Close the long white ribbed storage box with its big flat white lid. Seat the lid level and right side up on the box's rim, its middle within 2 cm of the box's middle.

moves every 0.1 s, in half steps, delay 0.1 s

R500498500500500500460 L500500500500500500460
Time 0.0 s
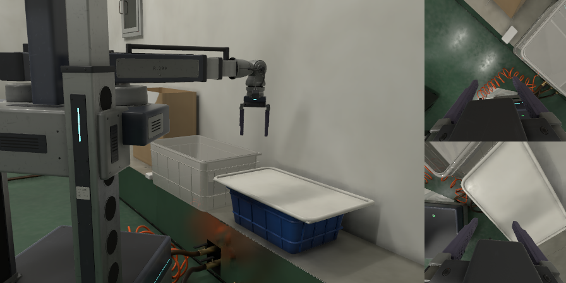C511 R541565610500600500598500480080e520502597 L389565747500600500598500480080e384502723

R507498497501504498500 L515498495501504498460
R519498493505512496500 L538500486505512496460
R535498487508520496500 L565498474508520496500
R546498480511524495500 L585498462509524494460
R553496477512528493500 L598496459513528492460
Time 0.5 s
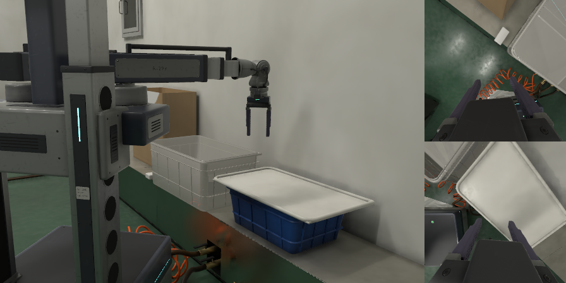C511 R548565607503600505594498467052e524502592 L402565742504600505594498467058e393502715

R554496476511530491500 L600496458513530492468
R555494474511528491500 L602496454510528492500
R555494474510526492500 L603496453510526492500
R555494471510526492500 L600494453511526491500
R556494470510526492500 L598494452510526492500
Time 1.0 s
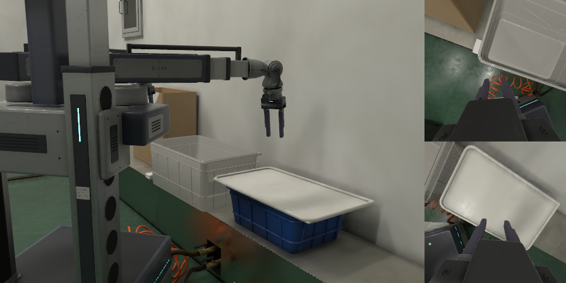C511 R563564600513598513583497444040e532502583 L429564730513598513583497444026e411502699

R554492469510524492500 L600494451510524492500
R553492468509524494500 L601494449510524492500
R552492465509522494500 L598494445509522494500
R552492465507520493500 L596494446506520494500
R550492464506518494500 L597494444507520493500
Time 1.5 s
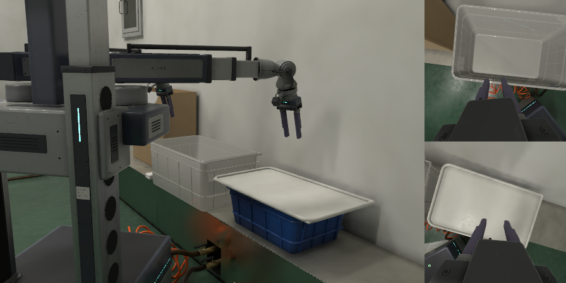C511 R578562591522596518569498427040e540502574 L456562716522596518569498428026e429502684

R547494461506518494500 L595494443506518494500
R546494459505516496500 L592494441506514494500
R546494459505514496500 L593494439505514496500
R545494458505512496500 L591494438505512496500
R542494458502508497500 L589496437502510497500
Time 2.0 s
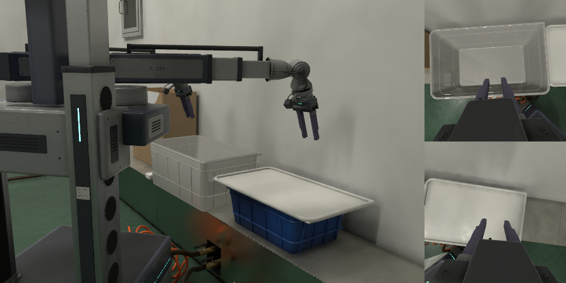C511 R591561579528594520558500418040e548502564 L482561699528594520558500418026e447502669

R540494457502506497500 L588496436502506497500
R538496453501504498500 L586496435501504498500
R536496452 L586498432
R535498454 L584498433
R535498454 L584498433
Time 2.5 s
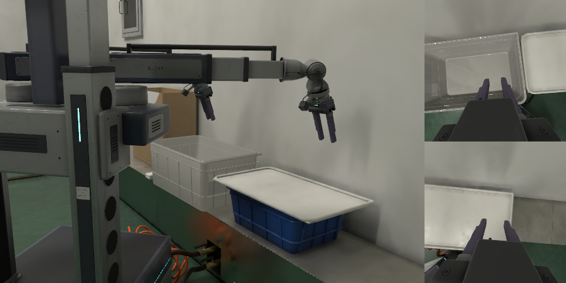C511 R601561567530593520555500417040e558502553 L506561681529594520555500417026e467502654

R535498454 L583498432
R532498454 L581498436
R530498458 L576498440
R526498464 L562498450
R520496473 L549498458
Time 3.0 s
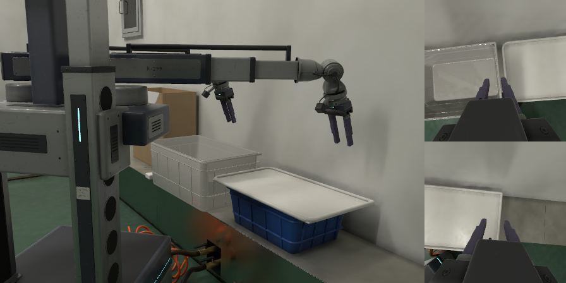C511 R610561555530593520555500417040e566502544 L526561665529594520555500417026e486502640

R514496478 L537498469
R510496485 L529498478
R504498493 L515498488
R501498498 L505498496
hold
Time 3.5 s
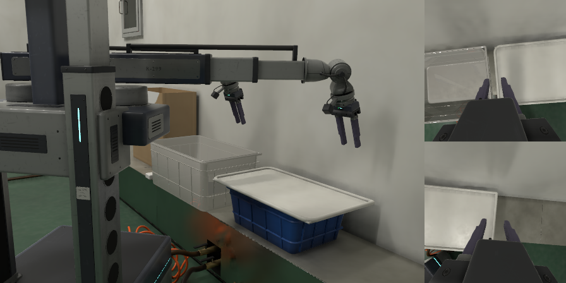C511 R613561551530593520555500417040e569502541 L533561659529593520555500417026e492502636

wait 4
L498498503
hold
hold
hold
R499500502 L499502502
R499508502e501512498 L499510502e500512500
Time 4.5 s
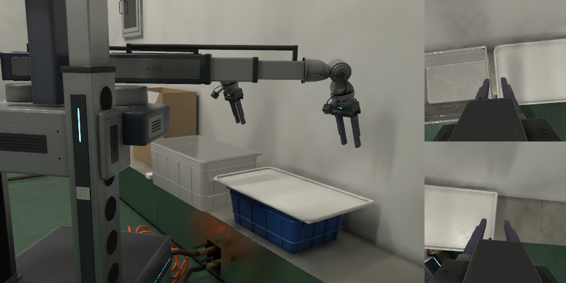C511 R613561551530593520555500417040e569502541 L533561660530593520555500417026e492502636

R500520500e501524498 L499522502e498524499
R500532500e501534498 L499534502e498534499
R499542502e502542501 L499544502e502542501
R499550502e505544503 L499552502e503544502
R499556502e508544503 L500556500e507544504
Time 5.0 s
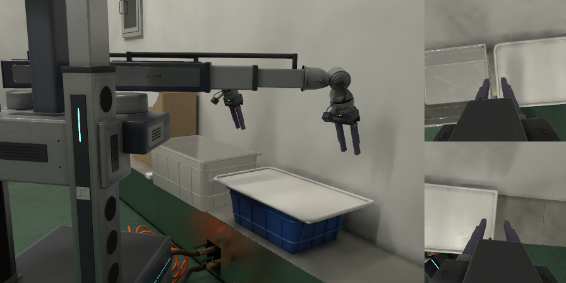C511 R613569551529594520555500417040e569512541 L533569660529594519555500417026e492512637

R499552502e506544502 L500554500e503544502
R499552502e502544501 L499554502e502544501
R499550502e500544500 L499552502e500544500
R499554502e503544499 L499554502e500544500
R500552500e503544499 L500552500e500544500
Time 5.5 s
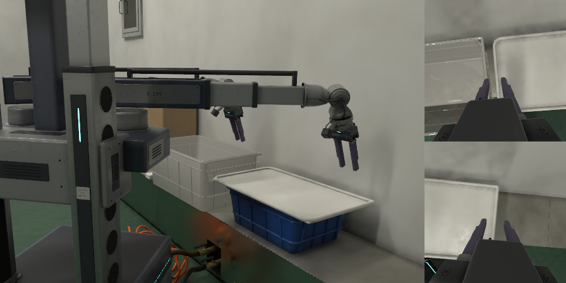C511 R613582552528594519555500417040e570524541 L533582660528594519555500417026e493524637

R500550500e501544498 L499552502e498544499
R499552502e500544500 L499552502e500544500
R499552502e502544501 L499552502e500544500
R499550502e500544500 L500552500e500544500
R500550500e500544500 L500552500e500544500
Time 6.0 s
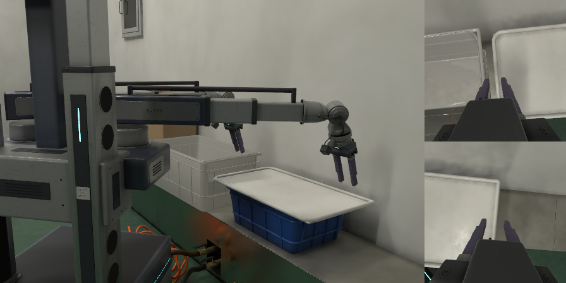C511 R613595552528594519555500417040e570537541 L533594660528594519555500417026e493537637

R500550500e501544498 L499552502e500544500
R499548502e500544500 L499550502502500497500e498544499
R497542501e497544498 L497544501e495544497
R499530502e495536497 L498532499e493536496
R500516500e498520499 L500516500e497520498
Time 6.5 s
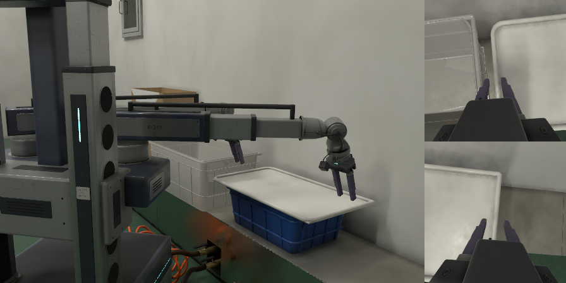C511 R613607551530593520555500417040e569549541 L533607660530593520555500417026e492549636

hold
R497496501 L499498502
hold
hold
hold
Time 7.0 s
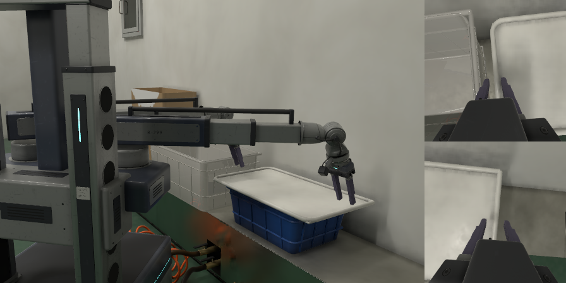C511 R613608551530593520555500417040e569549541 L533608660530593520555500417026e492549636

R500500500 L499502502
R500514500e503516499 L500514500e500516500
R499530502e500532500 L500530500e500532500
R499538502e500542500 L500540500e500542500
R499534502e500538500 L499536502e500538500
R500520500e501524498 L499522502e500524500
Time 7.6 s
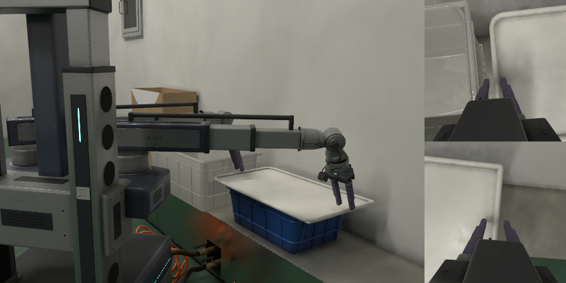C511 R613615551530593520555500417040e569557541 L533615660530593520555500417026e492557636

hold
R500498500 L500500500
hold
hold
hold
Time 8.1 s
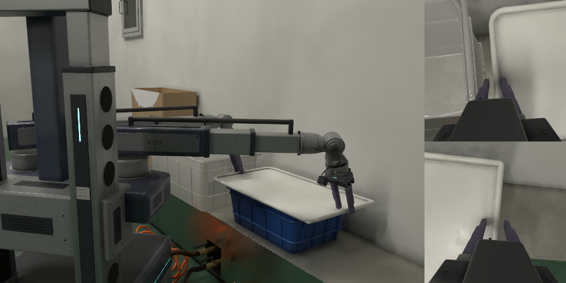C511 R613616551530593520555500417040e569557540 L533616660530593520555500417026e492557636

R499498502
R499498502500500500460 L499498502500500500474
hold
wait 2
R501498498 L498500503
hold
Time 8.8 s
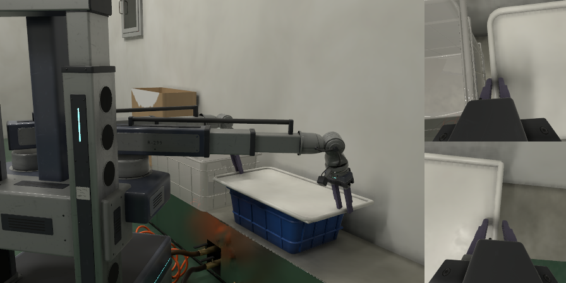C511 R612616552529593521555501417022e569557540 L533616659530593520555500416014e492557636

hold
hold
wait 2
R501496498 L498496503
R501484498e500486500 L498486503e499486502
R501468498e502470501 L498468503e499470502
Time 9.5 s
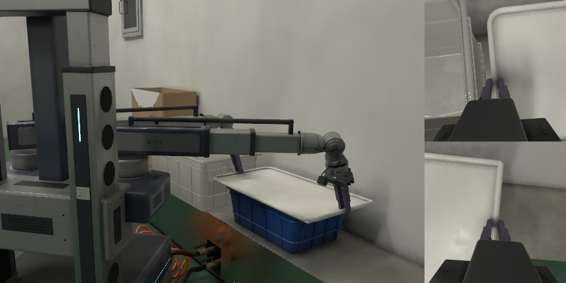C511 R613615552529593521555501417014e569556540 L533615659530593520555500416014e492556636

R501450498e497458501 L498452503e497458501
R501440498e494454498 L498442503e492454497
R501440498e492454497 L498440503e492454497
R501440498e494456498 L498440503e492456497
R499442497e496456499 L498444503e496456499
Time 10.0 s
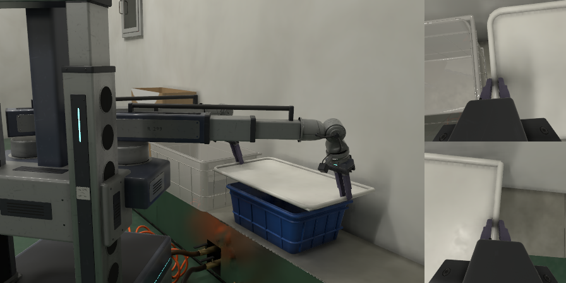C511 R613602552531593521555501417014e568544540 L533602659531593521555500417014e491544635

R499444497e497456501 L498444503e497456501
R501444498e500456500 L498444503e497456501
R501448498e503456502 L498450503e501456503
R501462498e505464503 L498464503e504464505
L498482503
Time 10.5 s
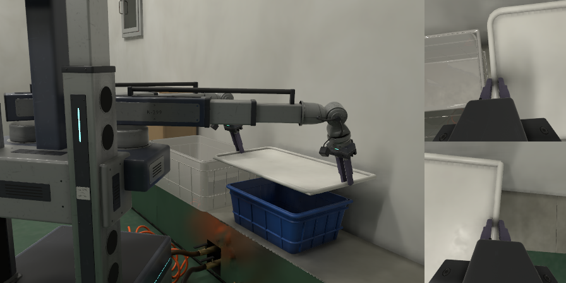C511 R613591552530593521555501417014e569532540 L533591659530593520555500416014e492532636

hold
hold
hold
R497496501 L494496506
R487496516 L485496519
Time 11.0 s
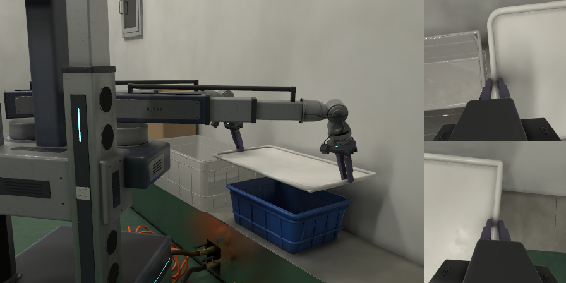C511 R612591552529593521555501417014e569532541 L533591660530593520555500417014e492532636

R475496534 L470498538
R461496556 L456498560
R448496571 L444498574
R442496581 L438498584
R438496586 L433498587
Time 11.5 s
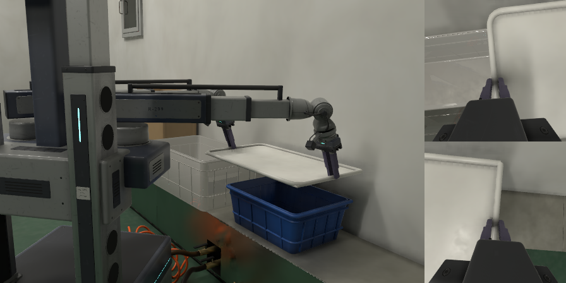C511 R601591567530593520555500417014e558532554 L522590675530593519555500416014e482532649

R437496588 L432498589
R437496585500498500500 L433498590502498501500
R437498585 L433498590
R437498588 L432498592
R438496586 L432498589
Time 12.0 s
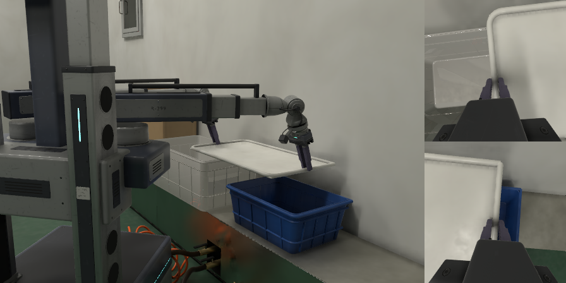C511 R585591591529593520555500417014e542532573 L504590698530593519555499416014e467532669

R438496586 L432498589
R438498586 L433498590502498501500
R437498588500498500500 L433498590
R436498587 L433498590
R437498585 L433498590
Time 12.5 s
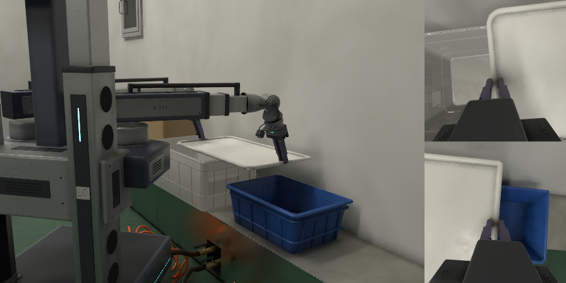C511 R568591614530593520556500417014e527532591 L487590721530593519555499417014e452532689

R437498585 L433498590
R438498586 L433498590502496501500
R438498586 L432498589
R437498585500498500500 L432498589
R437498585 L435498589
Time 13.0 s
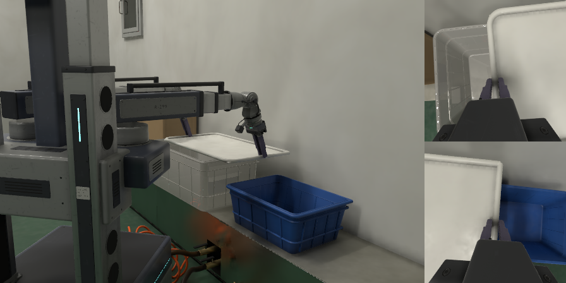C511 R551590637530593520556500417014e513532609 L470590744530594519556499417014e438532710

R438498586 L433498590
R442498581 L437498585
R445498576 L441498579
R452498566 L449498570
R458498556 L455498561
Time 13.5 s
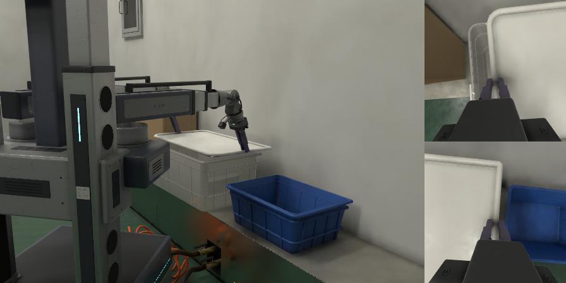C511 R536590659530593520556500417014e501532627 L454591764530594519556499417014e425532730

R466498545500498500500 L463498550
R471498536 L470498542
R480498527 L477498531
R486498517 L485498523
R493498507 L491498513
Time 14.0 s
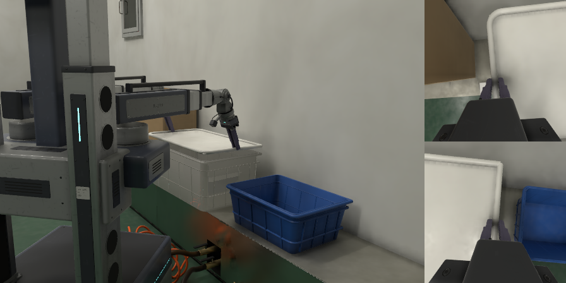C511 R529590668529593520557500418014e496532635 L447591774530594519556499417014e419532738

hold
hold
hold
R502502497 L499502502
R502514497e501518496 L499514502e501518496
R501528498e501530496 L499528502e501530496
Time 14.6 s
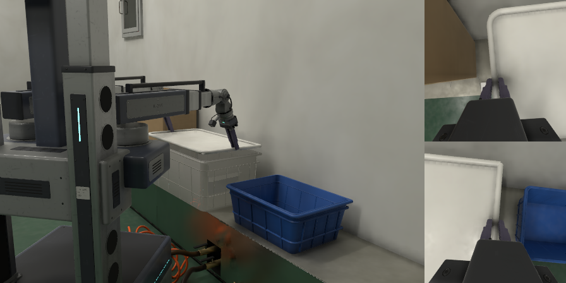C511 R528592668529593520557500418014e496533635 L447592774530594519556499417014e419533739

R501532498e499534497 L501532503e502534497
R501524498e499526497 L501524503e502526497
hold
R501500496
hold
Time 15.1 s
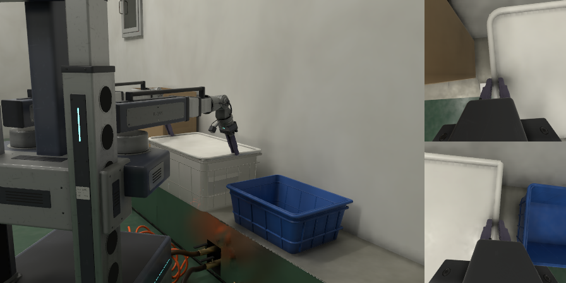C511 R528597669529593520557500418014e496538635 L447597774530593520556499417014e419538739

hold
R502498497500500500520 L499500502502498501520
hold
hold
hold
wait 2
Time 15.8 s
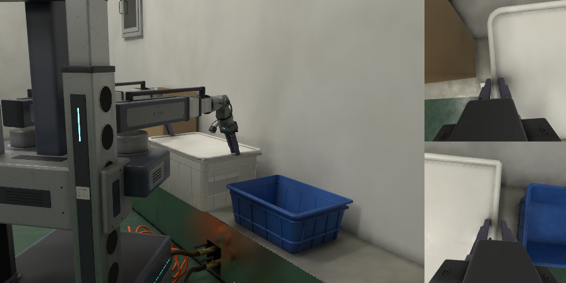C511 R529597668529593521557500418034e496538635 L446597775529593520557500418027e419538739

hold
hold
hold
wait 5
R499496502 L500496500
R499486502e497488501 L500486500e497488501
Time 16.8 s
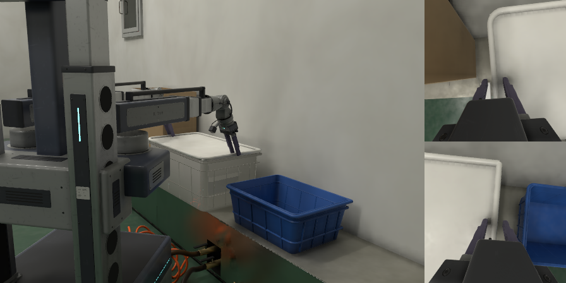C511 R529597668529593520557500418034e496538635 L447597775529593521557500418034e419538738

R498470499e498474499 L500472500e499474502
R499456497e497462498 L498456499e496462499
R500444500e493456496 L498444499e493456496
R500438500e492454495 L500438500e492454495
R500440500e495456497 L500442500e494456498
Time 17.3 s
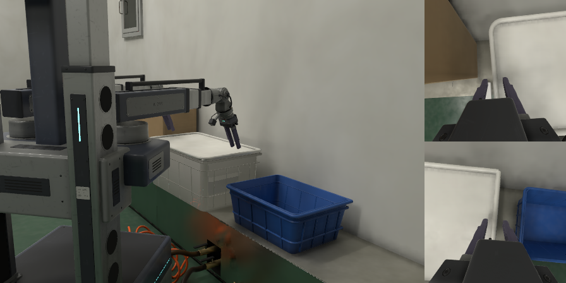C511 R528586668531593521557500418034e495528634 L446586775530593521557500418034e419528738

R500444500e498456499 L500444500e499456502
R500444500e498456499 L500444500e497456501
R500444500e498456499 L500444500e499456502
R500450500e502456501 L500450500e502456504
R500464500e505462503 L500464500e506462506
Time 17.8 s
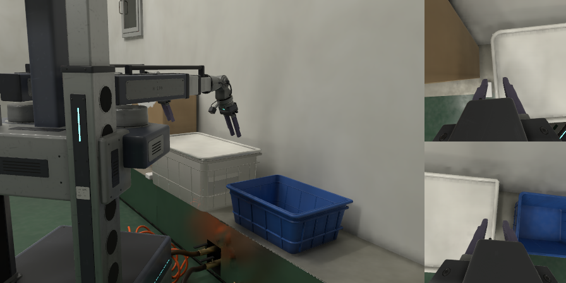C511 R528574668530593521557500418034e495516635 L446574775530593521557500418034e419516738

hold
hold
hold
hold
hold
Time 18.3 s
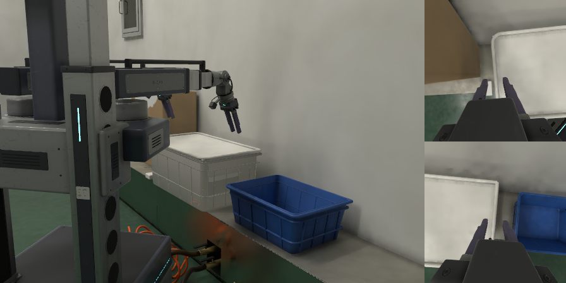C511 R529572668529593520557500418034e496513635 L446572775529593521557500418034e419513738

hold
hold
hold
hold
hold
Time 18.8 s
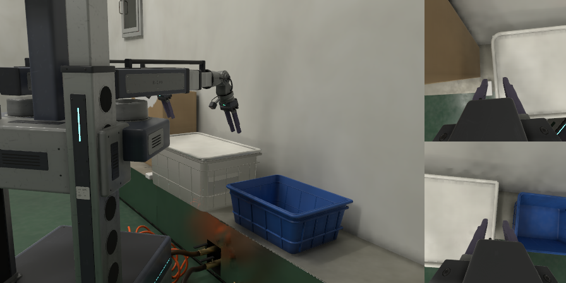C511 R529572668529593520557500418034e496513635 L446572775529593521557500418034e419513738

hold
hold
hold
hold
hold
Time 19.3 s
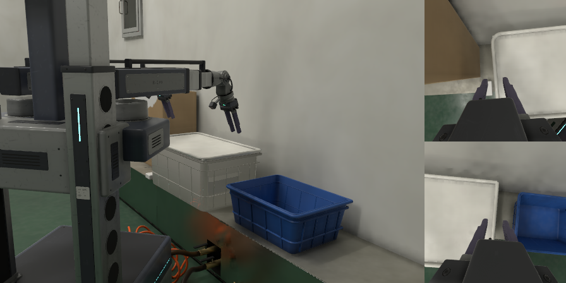C511 R529572668529593520557500418034e496513635 L446572775529593521557500418034e419513738

done
